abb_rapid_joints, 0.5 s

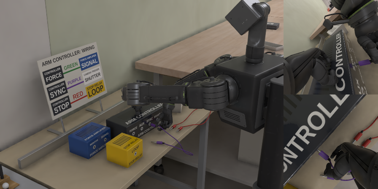R joints 76 19 -110 69 106 -47 125, 539 13 859, -9 86 -50, 8 -49 -87, 9, tips 15 24 91, 15 54 91, 6 37 61, -9 34 53, -18 33 49. L joints 80 22 -106 61 117 -27 -35, 643 39 918, 8 -11 -99, -55 83 -13, 14, tips 14 -20 89, 14 -58 91, 5 -37 62, -8 -34 56, -18 -33 50. Torso joints 788. Base. Camera -608 1172 1736, 68 -62 -39, -68 -73 -1
T_ROB_R: MoveAbsJ [76.3,18.6,-110.1,69.0,106.2,-46.6,124.7], vmax, fine, tool0;
T_ROB_R: g_MoveTo 9.0;
T_ROB_R: Set_thumb [14.6,24.1,90.6];
T_ROB_R: Set_index [14.6,54.4,91.4];
T_ROB_R: Set_middle [5.7,37.0,61.5];
T_ROB_R: Set_ring [-8.8,34.3,52.8];
T_ROB_R: Set_little [-17.9,32.6,49.0];
T_ROB_L: MoveAbsJ [79.8,21.6,-105.8,60.5,116.6,-27.2,-34.8], vmax, fine, tool0;
T_ROB_L: g_MoveTo 14.4;
T_ROB_L: Set_thumb [14.0,-20.5,88.8];
T_ROB_L: Set_index [14.2,-58.0,91.4];
T_ROB_L: Set_middle [5.5,-37.0,62.1];
T_ROB_L: Set_ring [-8.3,-33.8,56.0];
T_ROB_L: Set_little [-17.9,-33.1,49.8];
Set_torso [787.6];
Set_base [0.0,0.0,0.0];

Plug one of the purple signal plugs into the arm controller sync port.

T_ROB_R: MoveAbsJ [76.2,18.6,-109.9,68.7,106.5,-46.8,124.2], vmax, fine, tool0;
T_ROB_R: g_MoveTo 0.4;
T_ROB_R: Set_thumb [14.6,29.1,90.6];
T_ROB_R: Set_index [15.2,47.1,91.5];
T_ROB_R: Set_middle [5.7,37.1,61.7];
T_ROB_R: Set_ring [-8.8,33.3,55.8];
T_ROB_R: Set_little [-17.9,32.6,50.0];
T_ROB_L: MoveAbsJ [78.4,21.4,-104.8,59.5,117.2,-27.1,-36.6], vmax, fine, tool0;
T_ROB_L: g_MoveTo 17.8;
T_ROB_L: Set_thumb [13.9,-17.6,90.6];
T_ROB_L: Set_index [14.0,-57.6,91.8];
T_ROB_L: Set_middle [5.5,-37.0,62.0];
T_ROB_L: Set_ring [-8.3,-33.7,56.4];
T_ROB_L: Set_little [-17.7,-33.2,49.8];
Set_base [0.0,-0.1,0.0];
